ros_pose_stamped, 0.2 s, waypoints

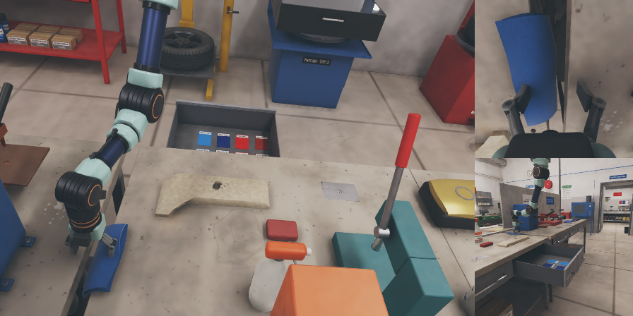R 345 -307 183, -2 -3 -100, -45 -89 3, 80. Base. Camera 930 -279 1001, -64 39 -66, 44 89 11
pose: {position: {x: 0.3454, y: -0.3067, z: 0.1833}, orientation: {x: 0.973, y: -0.231, z: -0.004, w: 0.016}}
gripper: {position: 0.0799}
base: {forward: 0.0000, left: 0.0000, turn_left: 0.000}

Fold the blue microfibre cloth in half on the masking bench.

pose: {position: {x: 0.3470, y: -0.3021, z: 0.1829}, orientation: {x: 0.973, y: -0.231, z: -0.004, w: 0.018}}
gripper: {position: 0.0797}
base: {forward: -0.0002, left: 0.0001, turn_left: 0.000}
